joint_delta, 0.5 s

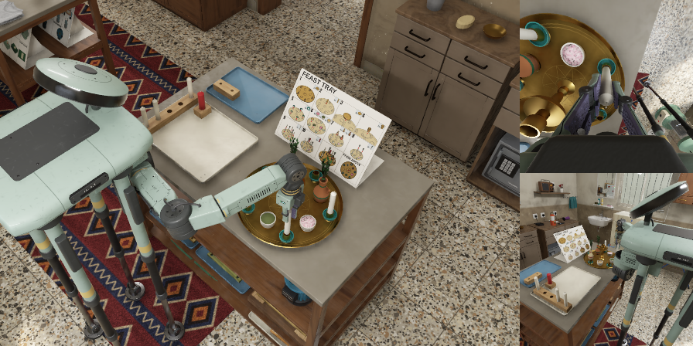R joints 109 102 -79 88 -78 101 -118, 465 -490 953, 0 0 -100, -99 -15 0, 18. Torso joints 619. Base. Camera -315 -1086 2377, 46 43 -78, 69 -73 1

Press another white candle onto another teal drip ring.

R504491493509493492502492 B500500500
